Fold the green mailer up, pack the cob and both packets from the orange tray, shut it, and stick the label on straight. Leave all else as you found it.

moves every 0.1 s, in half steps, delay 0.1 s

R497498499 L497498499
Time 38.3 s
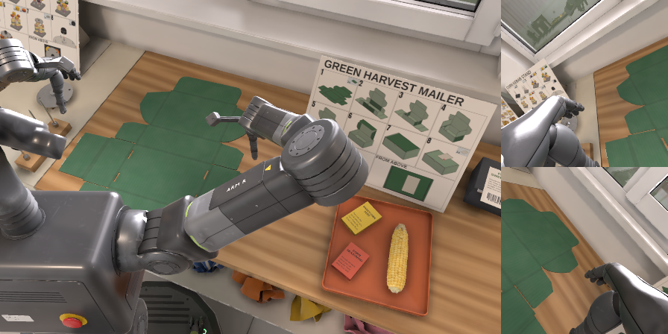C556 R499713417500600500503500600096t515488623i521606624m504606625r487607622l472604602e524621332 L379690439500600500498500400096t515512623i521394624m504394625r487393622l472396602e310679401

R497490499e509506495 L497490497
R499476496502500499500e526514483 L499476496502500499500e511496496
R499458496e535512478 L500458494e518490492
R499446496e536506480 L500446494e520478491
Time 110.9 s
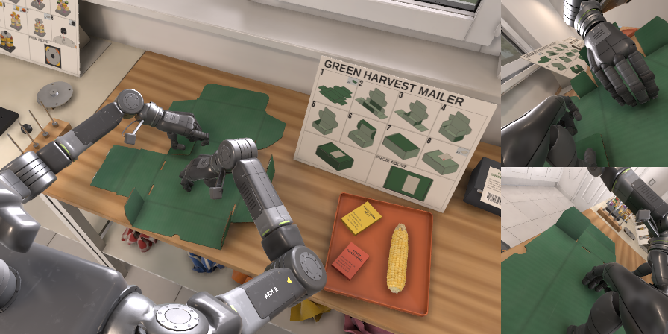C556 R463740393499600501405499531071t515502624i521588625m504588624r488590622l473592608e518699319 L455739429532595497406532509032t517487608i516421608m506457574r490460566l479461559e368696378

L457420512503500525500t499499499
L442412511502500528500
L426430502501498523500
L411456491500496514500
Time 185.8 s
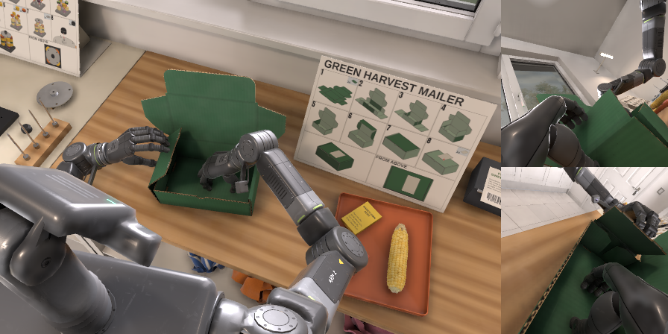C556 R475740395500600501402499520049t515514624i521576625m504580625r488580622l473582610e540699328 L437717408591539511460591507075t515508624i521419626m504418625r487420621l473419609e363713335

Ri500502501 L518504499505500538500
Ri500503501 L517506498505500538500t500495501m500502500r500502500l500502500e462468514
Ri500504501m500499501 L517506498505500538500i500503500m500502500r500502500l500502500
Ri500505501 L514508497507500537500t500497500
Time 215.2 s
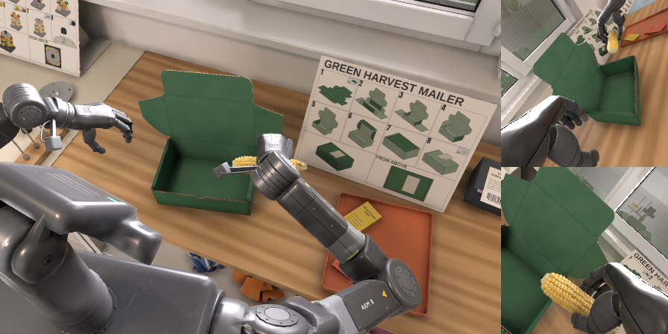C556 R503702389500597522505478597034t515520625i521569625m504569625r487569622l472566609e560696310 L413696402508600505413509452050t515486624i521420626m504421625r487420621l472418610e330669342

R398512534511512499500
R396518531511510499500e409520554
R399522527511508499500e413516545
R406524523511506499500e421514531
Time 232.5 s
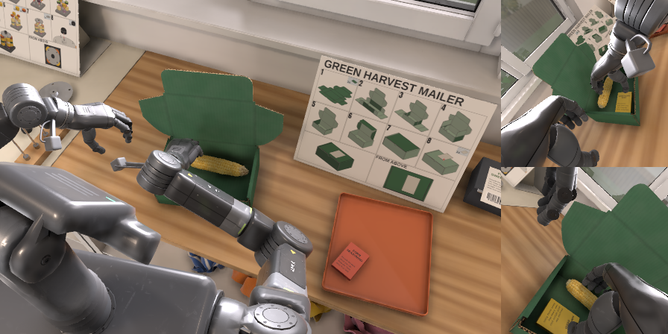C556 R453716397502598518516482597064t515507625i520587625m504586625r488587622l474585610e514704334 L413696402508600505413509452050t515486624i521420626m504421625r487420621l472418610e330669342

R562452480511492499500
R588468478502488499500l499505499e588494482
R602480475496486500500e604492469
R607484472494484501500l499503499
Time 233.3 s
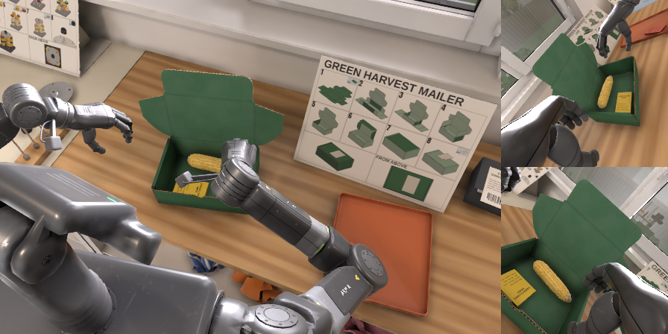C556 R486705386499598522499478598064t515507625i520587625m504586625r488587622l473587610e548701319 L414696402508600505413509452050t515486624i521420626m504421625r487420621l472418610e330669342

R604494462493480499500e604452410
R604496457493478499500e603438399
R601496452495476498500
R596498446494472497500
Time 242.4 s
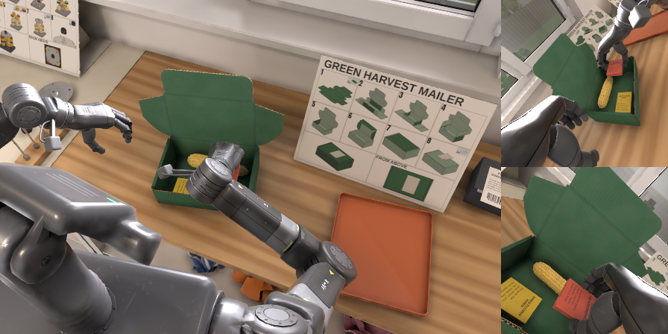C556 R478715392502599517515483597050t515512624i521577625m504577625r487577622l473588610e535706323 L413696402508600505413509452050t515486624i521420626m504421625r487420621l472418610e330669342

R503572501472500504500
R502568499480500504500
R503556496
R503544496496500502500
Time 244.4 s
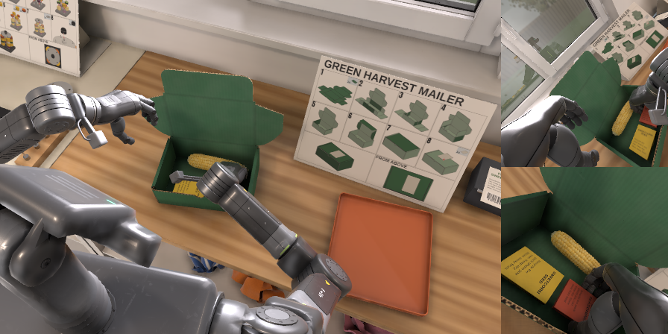C556 R479740392499600497516503599054t515508625i520577625m504577625r487580622l472591608e532711319 L436679399514598516434521428050t515486624i521420626m504421625r487420621l472418610e345673358

R504514498t500499500i501514501m500513501l500502499 L564446527510464493500
Ri501516500m500511501r500501500l500499500 L559450550509464495500
Ri502517500l500497501 L553454569509464495500
Rt500497499i501517499l500497501 L549454583510466497500
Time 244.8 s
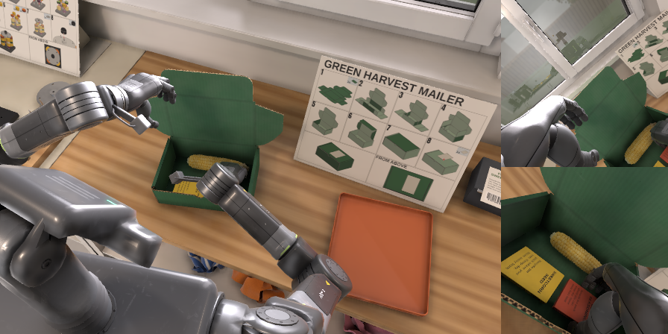C556 R478739392498600497516503599060t515508625i520580626m504587625r487587622l472594607e533711319 L449668404514595526457530415050t515486624i521420626m504421625r487420621l472418610e365670371

Ri501513499l500497501 L546458589508468498500
Rl500497501 L548460590509470500500
Rt500499500i500502500m500503501 L558478569506476499500
Ri499494500m500501501 L569504540500486500500e575482512
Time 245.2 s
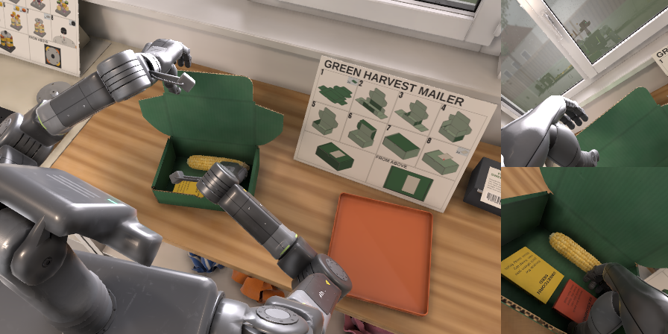C556 R479740392499600497516503599069t515507624i522596625m504586624r487587622l472590609e532711319 L460659422508594534479535409050t515486624i521420626m504421625r487420621l472418610e383663378

Rt500501500i499493500m500500501 L568542513494494501500e559504504
Ri499492500 L555576497492498502500e541528496
Rt500502500i500496501 L537592489491500500500e523544492
Rt500501500i500492501 L519584490494500501500
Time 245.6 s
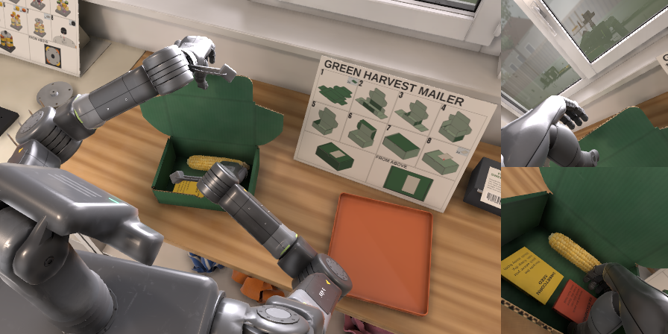C556 R479740393499600498516503599067t515507624i521593624m504585624r487587622l472589609e532711319 L473667426505595532485532406050t515486624i521420626m504421625r487420621l472418610e396663379

Ri500491501m499502502 L507570492494500501500
Ri500490501 L502558495
Ri500489501 L500538496
Ri500490501m499503502 Ll500500499
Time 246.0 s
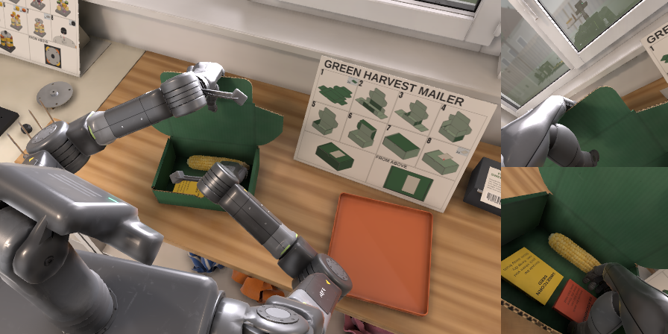C556 R479740393499600498516502599065t515507624i521591625m504585624r487587622l472589609e533711319 L476682425504596528485528405050t515486624i521420626m504421625r487420621l472418610e397672377

Ri500490500m499504502
Ri500491500 L499504498
Ri500492500
Ri500496500m499504501 Lt500495500i500505500m500505500r500505500l500501500
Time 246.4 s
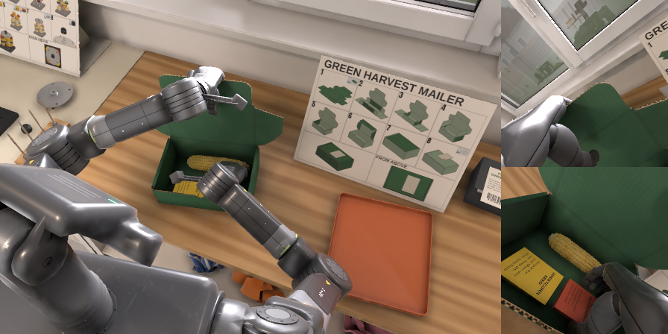C556 R479740393499600498516502599062t515508624i521583625m504585625r487587622l472589609e533711319 L476684424505596528485528405050t515486624i521420626m504421625r487420621l472418609e397673377

Ri500497500
Ri500498500 Lt500495500i500505500m500505500r500505500
Rm499504502 Lt500496500i500506500m500505500r500505500
Ri500499500m499505502 Lt500496500i500506500m500505500r500505500
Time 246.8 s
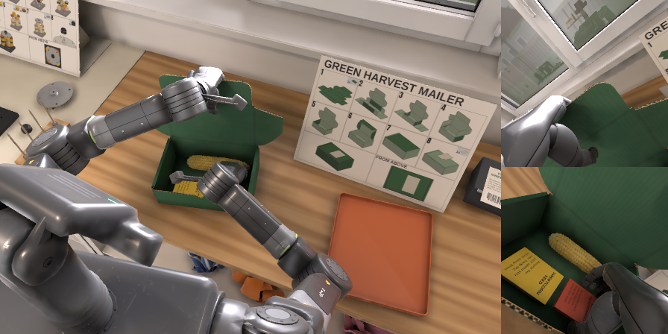C556 R479740392499600498516502599061t515508624i521583626m504585625r487587622l472589609e533711319 L476684424504596528485528405042t515482624i521425626m504425625r487425621l472419609e397673377

Lt500496500i500506500m500505500r500505500
Ri500501500 Lt500496500i500506500m500505500r500505500
Lt500496500i500506500m500505500r500505500
Ri500501500 Lt500496500i500506500m500505500r500505500
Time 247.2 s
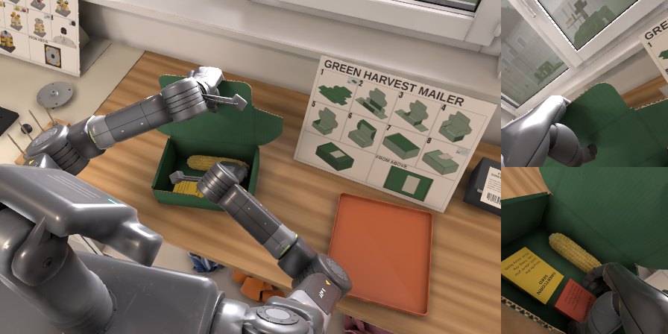C556 R479740392499600498516502599062t515508624i521583625m504586625r487587622l472589609e533711319 L476684424504596528485528405029t515477624i521433626m504432625r488431621l472419609e397673377

Ri500502500 Lt500496500i500506500m500505500r500505500
Lt500495500i500506500m500505500r500505500
Ri500503500 Lt500495500i500506500m500506500r500505500
Lt500495500i500506500m500506500r500505500
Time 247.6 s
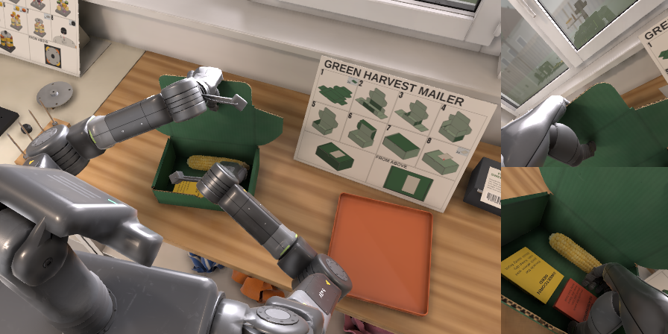C556 R479740392499600498516503599062t515508624i521584625m504586625r487587622l472589609e533711319 L476684424504596528485528405017t515472625i521440626m504438626r488438622l472419609e397673377

Lt500501500i500507500m500506500r500505500
Ri500502500 L500506500t500501500m500506500r500505500
L500510500i500504499m500506500r500505500
Ri500502500m500505502 L500512491502500499500t501482495i499510496m500504498r500505500l500503501
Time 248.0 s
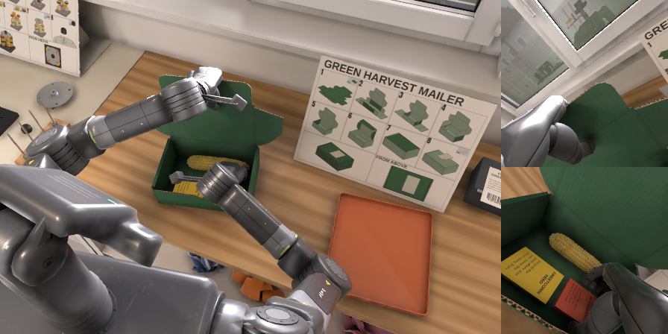C556 R479740392499600498516503599063t515508624i521586625m504586625r487587622l472589609e533711319 L476684424504596528485528405008t515470625i521448626m504446626r487444622l472419609e397673377

L496514472511500499500t503466486i498517492m500506495l500504501
L493516458519500497500t505458478i498521489m501508494r500506500
L492520447521500498500t505463480i497523488m501508495l501502500e476524490
Ri500499500 L493522445523500497500i496525486m501510495r501508496
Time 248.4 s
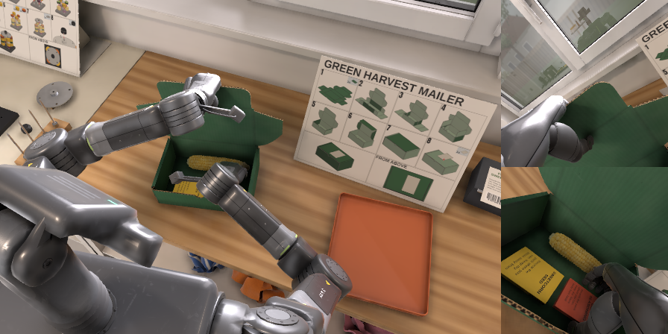C556 R479740392499600498516503599064t515508624i521587625m504587625r487587622l472589609e533711319 L475684420505594533485534407000t515463623i522451625m504449624r487448622l472422610e394676376

L492526447521500498500t505465480i497526485r502510495
L493526454519500497500l500501500
Rm499504502 L494526463515498499500t505464480i497525486r502508496
L497518486506498499500
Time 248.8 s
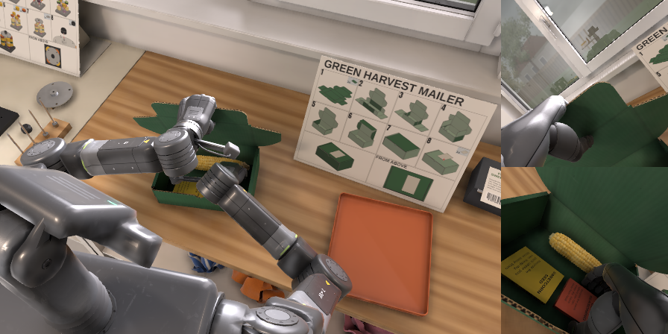C556 R479740392499600498516503599064t515508624i521587625m504587625r487587622l472589609e533711319 L473686409508586551486551415000t515462623i521451625m506450624r487450622l472423610e391680374

L502504521489500501500
L507494551477500503500e508476511
Rt500499501 L506494567468498504500e514468513
L506498558472498504500
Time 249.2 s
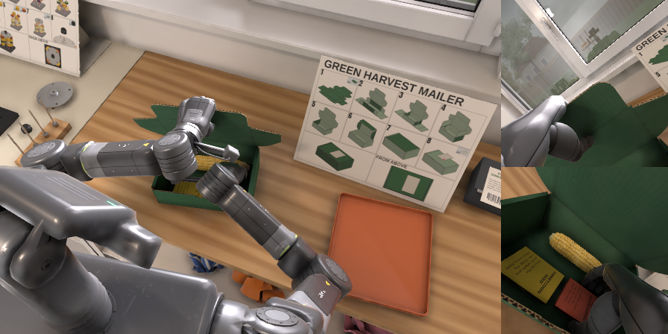C556 R478739392499600498516502599063t515508624i521586625m504587625r487587622l472589609e532711319 L473686410508587548485549414000t515463623i521451625m506450624r487450622l472424610e391679374

Rt500498500 L504506532
Rt500500499 L499510512496500500500
hold
hold
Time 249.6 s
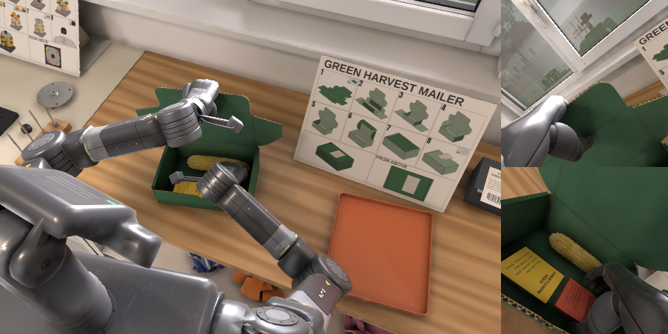C556 R479739392499600498516503599064t515507624i521586625m504587625r487587622l472589609e532711319 L474684417506593537485538409000t516463623i521451625m506450624r487450622l472424610e393676376

Rt500499500m499503501
R504500498t500498500i500501500m499505501r501501500l500501500 Lr502509496l501501500
R503472501t500497500
R502444499502500504500t499496500r500501500
R501428493516498509500m500498500 Lm499508496r503510495
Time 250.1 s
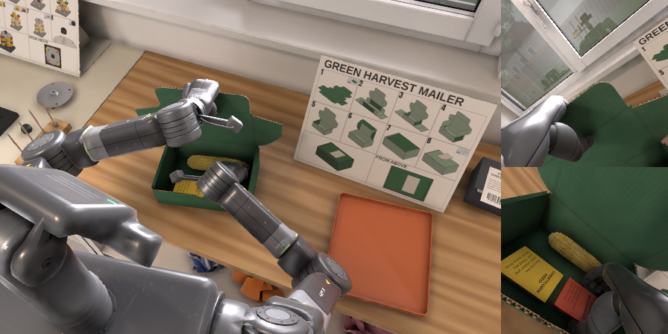C556 R479738392499600496516504599066t515508624i521587625m503591626r488588622l472590609e532710320 L474684417506593537485538409000t515463623i521451625m506450624r486451622l473424610e393676376

R503434485526498515500t500500501m501496499
R507444483527500522500t500501500
R515448478524498528500t500498500
R531444477520496533500e560500447
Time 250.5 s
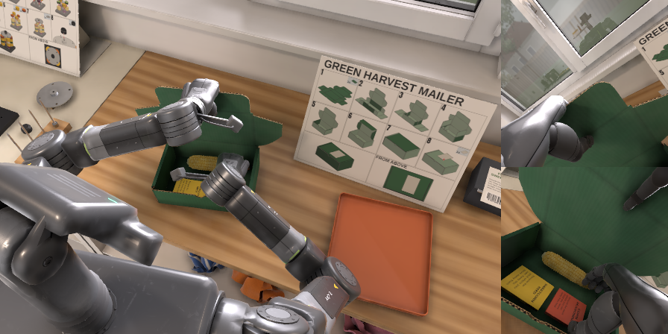C556 R479724390489599512516490598065t515508625i521587625m504588626r487588622l472590609e537711316 L474684417506593537484538409000t515463623i521451625m506450624r487451622l473424610e393675376

R543444475512494535500
R556448477508494536500
R567452482506494537500
R582454488505494538500
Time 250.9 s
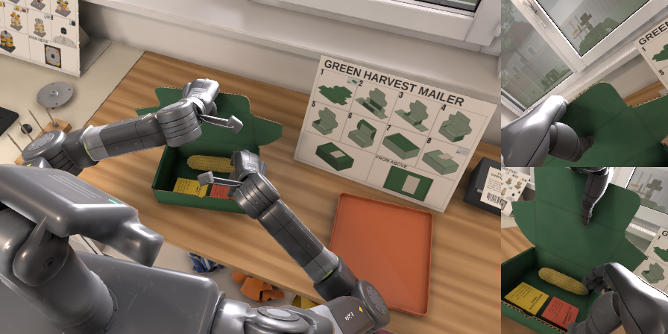C556 R487712385465591522516483597066t515507625i521587625m504588625r487588622l472590609e551710303 L474684417506593537484538409000t515463623i521451625m505450624r487451622l473424610e393676376

R592454494502494538500
R598458497500494538500
R595464499500494538500
R582472506502494538500
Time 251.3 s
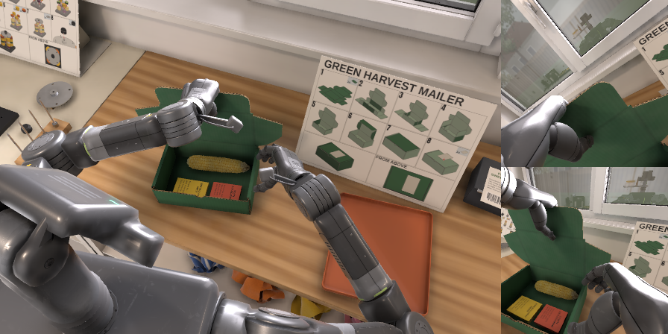C556 R504703383441578522516484597066t515507625i521587625m504588625r487588622l472590609e566700286 L474684417506593537484538409000t515463623i521451625m505450624r487451622l473424610e393676376

R559482513501500536500
R531496520498512535500 Lm499507496r503511494
R510506522496522530500
R500510521494530523500
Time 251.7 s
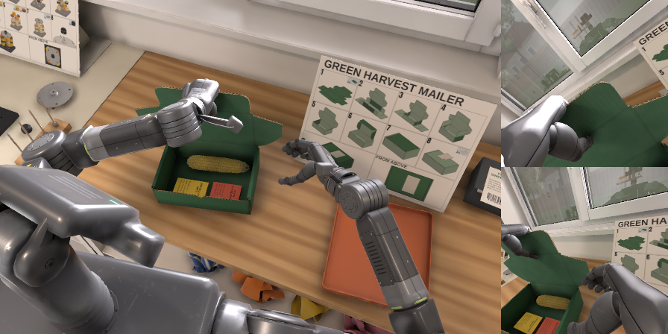C556 R517698384425562523519486597066t515507625i521587625m504588625r487588622l472590609e571695278 L474684417506593537485538409000t515463623i521451625m505450624r487451622l473424610e393676376

R499510523493532520500 Lm501506497r501509494l499500500
R499512528494532519500
R502516542498528522500
R501516561505522527500
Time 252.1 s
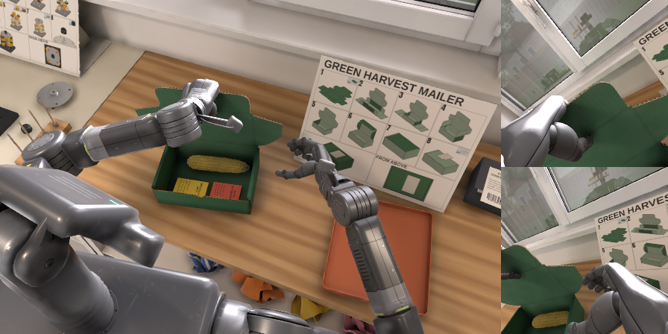C556 R518700390421548539543496590066t515506625i521587625m504588625r487588622l472590609e564704277 L474684417506593537485538409000t515463623i521451625m505450624r487450622l472425610e393676376

R493516576510516527500
R478514582511512521500 Lt506464481i497525486l501501500
R460510569508508514500
R444508544
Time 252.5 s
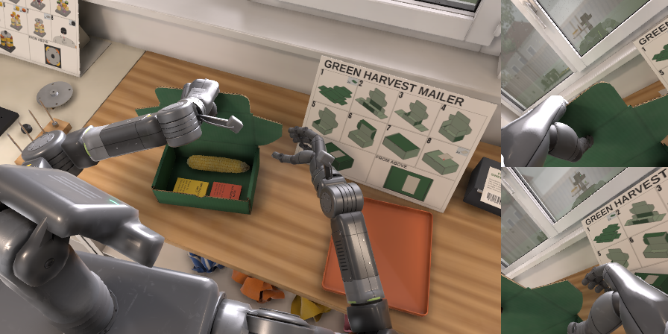C556 R517702405420530552554500584066t515506625i521587625m504588625r487588622l472590609e553713286 L474684417506593537485538409000t515463623i521451625m505450624r487450622l472425610e393676376

R451504519503504501500
R473500505
hold
hold
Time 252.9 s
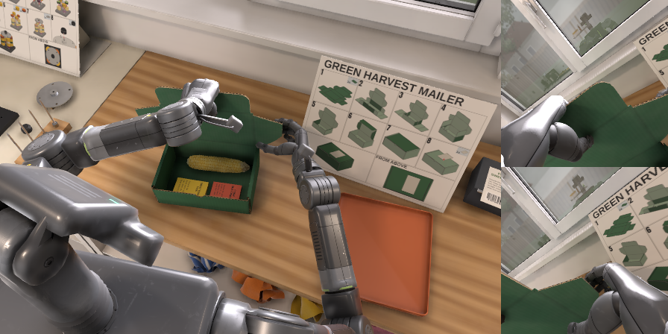C556 R508703411421527555557500582066t515506625i521587625m504588625r487588622l472590609e543718292 L474684417507593537485538409000t516463623i521451625m505450624r487450622l472425610e393676376

hold
hold
R498500501
R496500502
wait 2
R498500501
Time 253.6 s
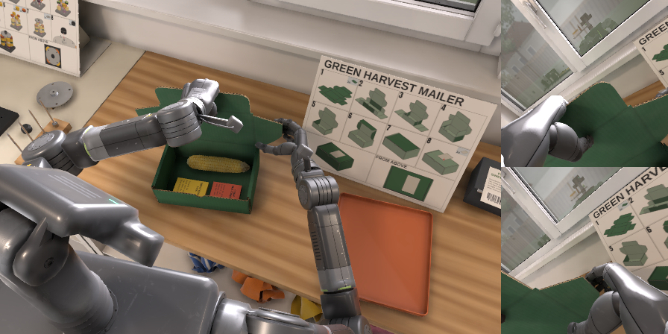C556 R508704411421527555557500582066t515506625i521587625m504588625r487588622l472590609e543718292 L474684417506593537485538409000t516463623i521451625m505450624r487450622l472425610e393676376

hold
R497500499
R493500483498504501500
R486502466498512501500
R485502463499520498500 Lt505465481i497526485r503510494
R486502469501524497500
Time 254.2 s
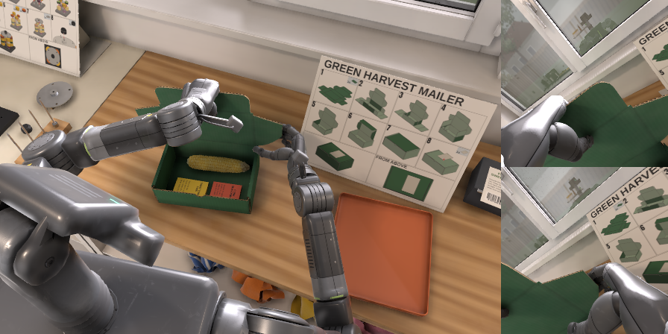C556 R507704408423527557560501580066t515506625i521587625m504588625r487588622l472590609e539721289 L474684417506593537485538409000t516463623i521451625m505450624r487450622l472425610e393676376

R486502469500524500500
R485506467500522500500r501497500e433522459 Lr500507496
R480508463500520500500e445514457
R472506461500518500500r501496500e449512457
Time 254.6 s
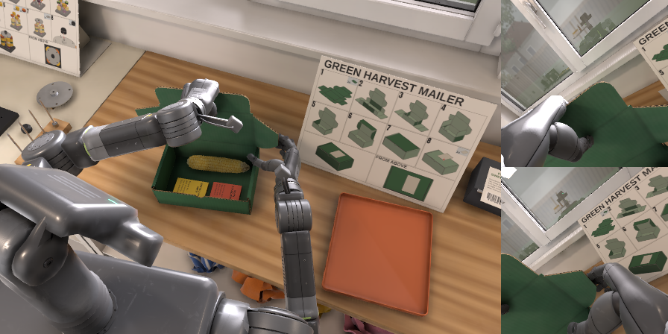C556 R504705401435528571574500567067t515506625i521587625m504589626r487590622l472590609e523727281 L474684417506593537485538409000t515463623i521451625m505450624r489450621l472425610e393676376

R464504463500514500500r500497500e451508460
R456504469500512500500i500499500m500497500r499500500e457504466
R448500480i500498500m500496499e472502481
R440498489i500497500r500501500e486502499
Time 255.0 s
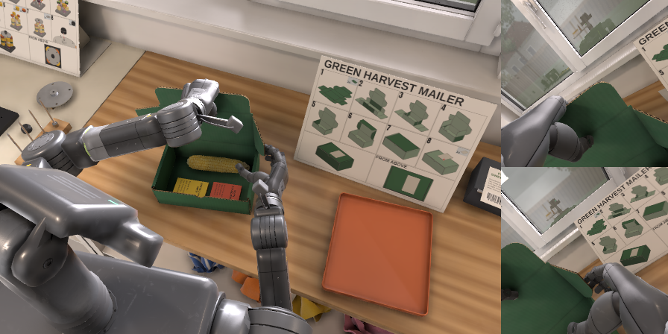C556 R496706394443527577580500559068t515506625i521589625m504589626r487587622l472590609e512729273 L474684417506593537485538409000t515463623i521451625m505450624r488450621l472425610e393676376

R437496505e496502518
R437494518i500496500e498500535
R441496534i500496500m500501501e504498550
R449496541e510496561 Lm500505497
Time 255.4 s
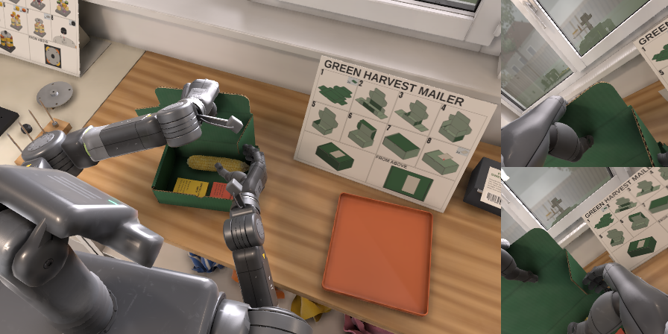C556 R485705395443527578581500559066t515506625i521589625m504586625r488587622l472590609e510729276 L474684417506593537485538409000t515463623i521451625m505450624r488450621l472425610e393676376

R463498545i500496501e517492561
R475498543e521490557
R488498536i501498500e520490546
R495498521i501500500e520494528
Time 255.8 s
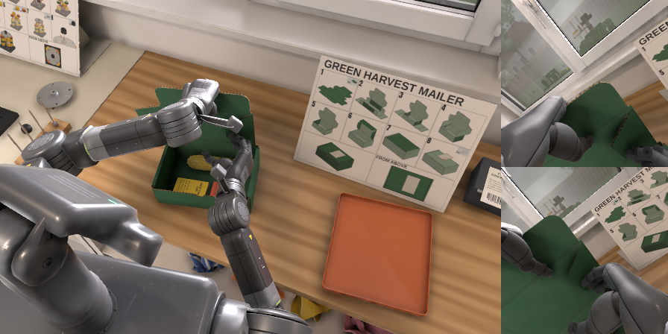C556 R477705405443527577580500559064t515506625i520585626m504587626r488587622l472590609e513728288 L474684417507593537485538409000t515463623i521451625m505450624r488450621l472425610e393676376

R510502476500498500500e529500482
R528506435500494500500i501502500
R551510418498488501500i500503500
R570508424500480500500
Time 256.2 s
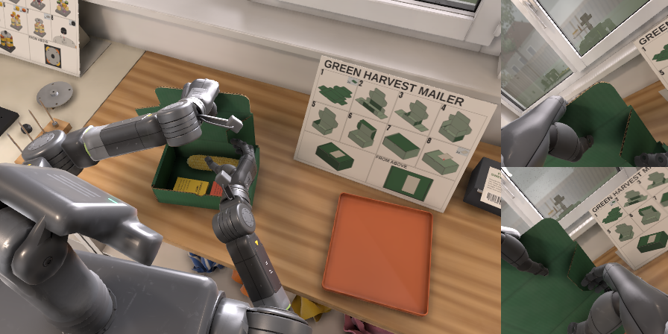C556 R480706397441527576579500562065t515506625i522585626m504587626r488587622l472590609e519728285 L474684417507593537485538409000t516463623i521451625m505450624r488450621l472425610e393676376

R581506440500474500500e652444436
R585502454499470498500e667416451
R576492473499468494500e659396478
R564486488499466489500
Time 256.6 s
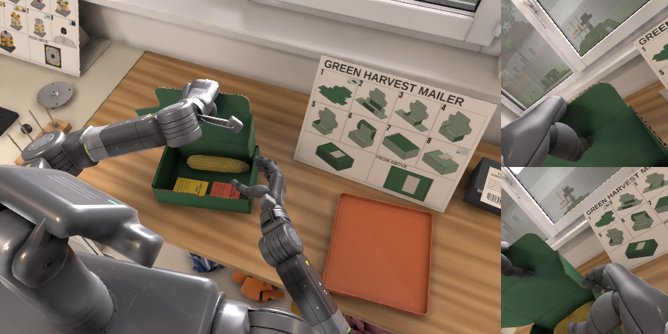C556 R496707384428528563566500575066t515506625i521587626m504587626r488587622l472590609e548717271 L474684417506593537485538409000t515463623i521451625m505450624r488450621l472425610e393676376

R555476497498468483500
R547466499498472479500 Lt506466482m500505498l500500499
R537460501497474474500
R529456503496476472500
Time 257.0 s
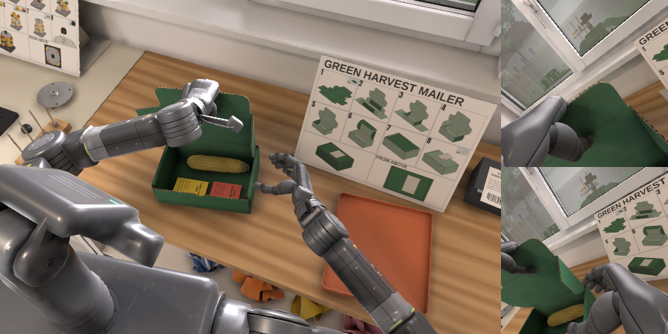C556 R506702382420537547549495587066t515506625i521587626m504587626r488587622l472590609e574691272 L474684417506593537485538409000t515463623i521451625m505450624r488450621l472426609e393676376

R522454504496480471500 Ll500502500
R517452502496482468500
R510450501496482468500
R503452501497484470500
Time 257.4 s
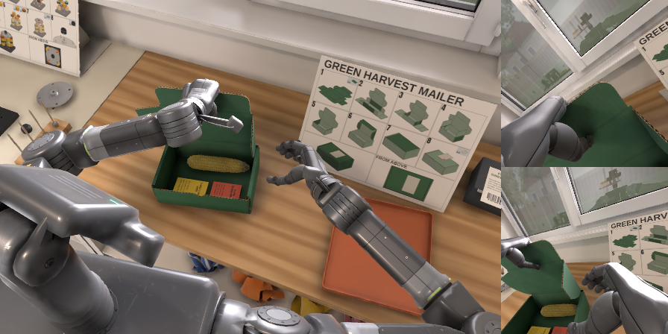C556 R512693382425558533532488594066t515506625i521587626m504587626r488587622l472590609e584669278 L474684417506593537485538409000t516463623i521451625m504450625r488450621l472427609e393676376

R498470501499490480500
R496486502
Li497527485l501501500
hold
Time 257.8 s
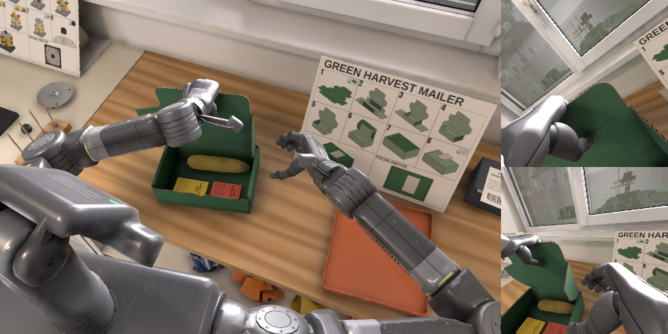C556 R512688382430566527524486596066t515506625i521587626m504587626r488587622l472590609e585663281 L474684417506593537485538409000t516463623i521451625m504450625r488450621l472428609e393676376

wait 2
Rt500504500i500496500m500495500r500495500l500495500 Lt503481493i498514494m500502499r500504498
Lt500499500i500501500m500501500r500501500
Rt500504500i500496500m500495500r500495500l500495500 Lt500501500i499499500m500499500r500499500l500499500
Rt500504500i500496500m500496500r500496500l500497500 Lt500501499i497498500m500498500r500498500l500498500
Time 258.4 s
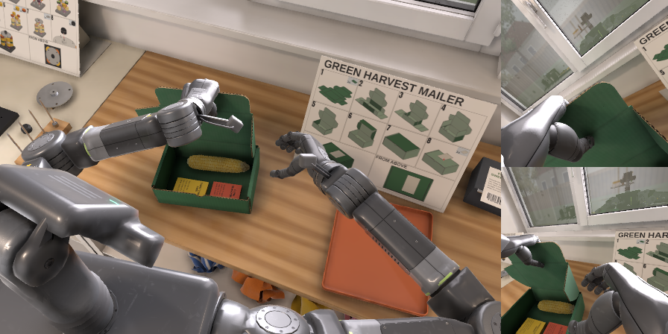C556 R512688382430566528524486596059t515509625i521583626m504583626r488583622l472585609e585663281 L474684417506593537485538409000t516465624i523450625m504450625r488450622l473428609e393676376

Rt500504500i500496500l500497500 Lt500501500i499498500m500497500r500497500l500497500
Rt500501500i500500499m500499500 Lt500502500i500497500m500497500r500497500l500496500
Rt500507499i500496499m500497499 Lt500508500i500485501m500490500r500489500l500490500
Rt500501500i500499500m500499500 Lt500513500i500483501m500486500r500484500l499484500
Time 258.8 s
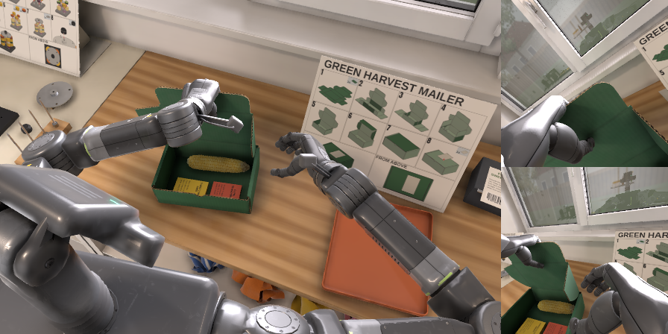C556 R512688382430566528524486596052t515513625i521580625m504580626r488580622l472582609e585663281 L475684417506593537485538409004t515466624i521448625m504447625r488447622l473425609e393676376

Rt500504499i500497500m500498499 Lt500516500i499483499m500483500r500481500l499483498
Rt500498500i500501500m500501500 Lt500517500i500483499m500481500r500482500l500485495
Ri500501500 Lt500517501i500482500m500482501r500487500l501487493
Lt500515500i500483500m500483500r500485500l501484490
